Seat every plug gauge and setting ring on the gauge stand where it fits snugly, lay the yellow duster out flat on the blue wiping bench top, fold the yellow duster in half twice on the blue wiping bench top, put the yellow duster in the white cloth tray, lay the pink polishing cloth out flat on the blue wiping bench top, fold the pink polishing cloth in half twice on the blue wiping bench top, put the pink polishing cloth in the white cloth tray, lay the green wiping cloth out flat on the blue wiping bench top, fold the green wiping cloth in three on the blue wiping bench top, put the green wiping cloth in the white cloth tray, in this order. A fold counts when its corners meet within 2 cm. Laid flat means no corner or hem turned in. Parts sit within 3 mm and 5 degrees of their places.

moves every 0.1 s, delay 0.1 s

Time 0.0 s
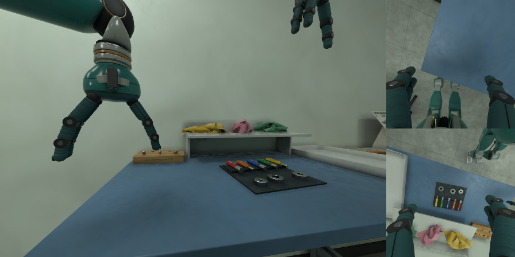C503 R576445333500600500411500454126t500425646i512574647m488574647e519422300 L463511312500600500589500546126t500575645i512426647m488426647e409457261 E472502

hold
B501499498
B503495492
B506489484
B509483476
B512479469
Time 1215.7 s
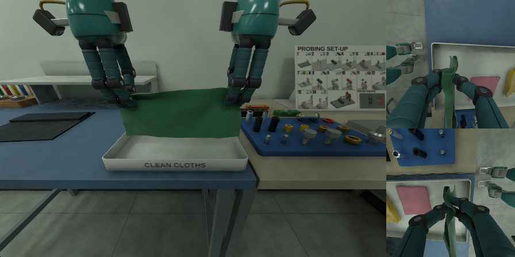C528 R518517312495599509501509400000t500492646i512505647m488505648e592462282 L466517312505599509500491600000t500509647i512493648m488493648e407426271 E500529

R494506489496500500500 L495506491496499500500
R495508489496500500500 L496507492496499500500
R497510491497500500500 L497510492496500500500
R499512493497500500500 L499511492497500500500
R500513495497500500500 L500512494497500500500
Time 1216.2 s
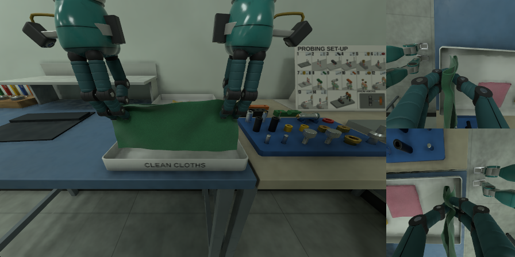C528 R516521307495600504501504400000t500492646i512505647m488505648e590464283 L464522307505600503499497600000t500509647i512493648m488493648e405427271 E500529

R500513496497500500500 L500513495e504504504
R500512498 L500512497498500500500
R500509499499500500500 L500509498
R500506500 L500506499
hold
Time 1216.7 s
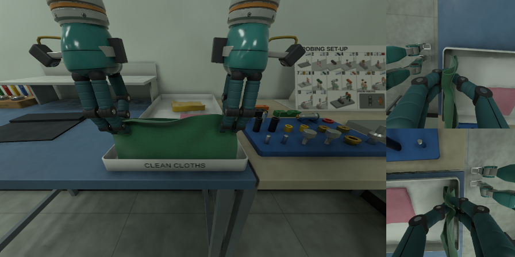C528 R516527306495600500501500400000t500492646i512505647m488505648e590468283 L464528305505600500499500600000t500509647i512493648m488493648e406430273 E500529

hold
hold
hold
hold
R499499499
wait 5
R501503502499500500500 L499502502499500500500
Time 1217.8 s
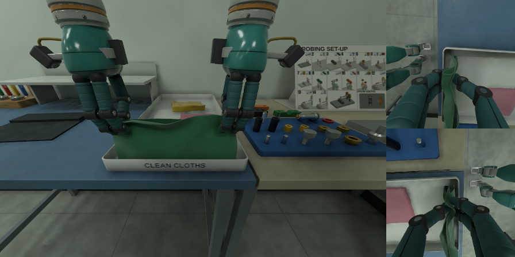C528 R516527306495600500501500400000t500492646i512505647m488505648e590468283 L464528305505600500499500600000t500509647i512493648m488493648e406430273 E500529

R502505504498500500500 L498505504497500500500
R501507507496500500500 L498507507496500500500
R500506509495500500500 L499507509496500500500
R500505509495500500500 L499505510496500500500
R500504509496500500500 L500504510495500500500
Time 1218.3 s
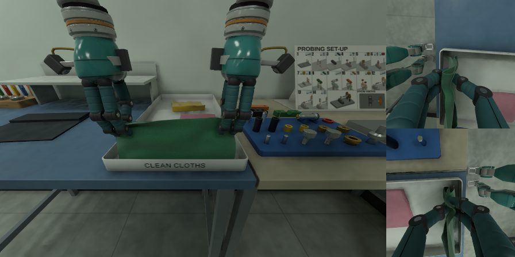C528 R516530309495600494501494400000t500492646i512505647m488505648e588470284 L464531308505600494499506600000t500509647i512493648m488493648e407434275 E500529

R500504509496500500500 L500504510495500500500
R500504510496500500500 L500505510496500500500
R500504510496500500500 L501504510497500500500
R500504509497500500500 L501504509497500500500e508506506
R500505509497500500500 L500505509496500500500
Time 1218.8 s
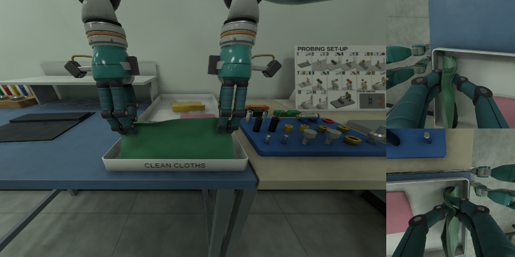C528 R516532314495599486501486401000t500492646i512505647m488505648e585472285 L464532314505599486499514599000t500509647i512493648m488492648e410439279 E500529

R499505509497500500500 L501506509496500500500
R500505510496500500500 L501506509497500499500
R500506509496500500500 L500506508497500500500
R500507508497500500500 L499507508497500500500
R500507508497500500500 L500506508497500500500
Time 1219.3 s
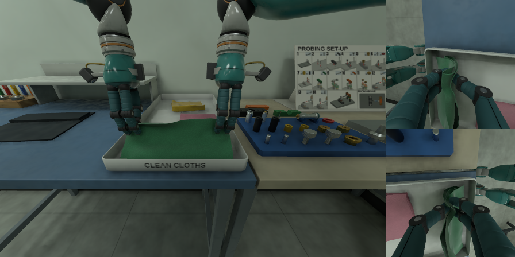C528 R516535318495598479501479402000t500492646i512505647m488505648e580474286 L464536318505598480499521598000t500509647i512493648m488492648e414444282 E500529

R500507507497500500500 L499507507497500500500
R501508507498500500500 L499508507497500500500
R500508506498500500500 L499509507497500500500
R499508506498500500500 L501508507498500500500
R499508506498500500500 L500507506498500500500
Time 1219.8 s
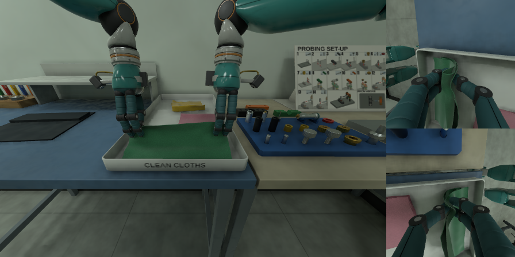C528 R516540322495596474501474403000t500492646i512505647m488505648e574477287 L464540322505596474499526596000t500509647i512493648m488492648e418452285 E500529

R500509506498500500500 L500508506
R501508506 L499508506499500500500
R501508506499500500500 L499508505e508506503
R500508506 L499507505499500500500
R500507504499500499500 L499506505499500500500
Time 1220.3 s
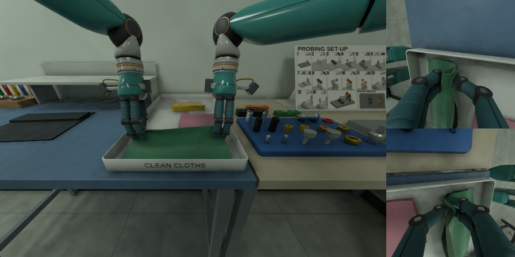C528 R516544326495596471501471404000t500492646i512505647m488505648e570480288 L464544325505596472499529596000t500509647i512493648m488492648e421456287 E500529

R500505502 L499506502
hold
hold
hold
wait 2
R500500502498500500500 L500499502498500500500
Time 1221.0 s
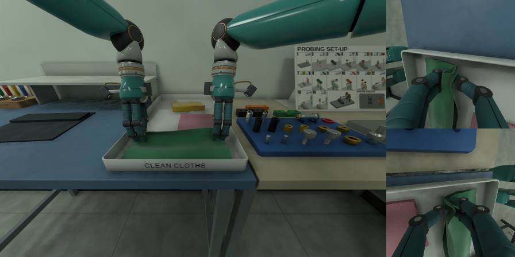C528 R516545326496595471501471404000t500492646i512505647m488505648e568480288 L463546326505595471499529596000t500509647i512493648m488492648e422458287 E500529

R500499504496500500500 L500498504496500500500
R500499505495500500500 L501499505494500500500
R501498505494500500500 L501498505493500500500
R501498505494500500500 L501498504493500500500
R500498504494500500500 L501498504494500500500
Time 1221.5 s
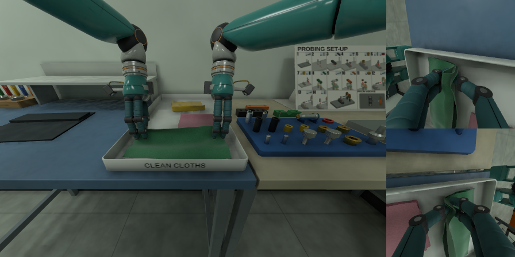C528 R517544328495592461501461408000t500492646i512505647m488505648e559481288 L464544328506592461499539592000t500509647i512493648m488492648e429464289 E500529

R500498504494500500500 L501499503495500500500
R500498503495500500500 L501499503495500500500
hold
hold
hold
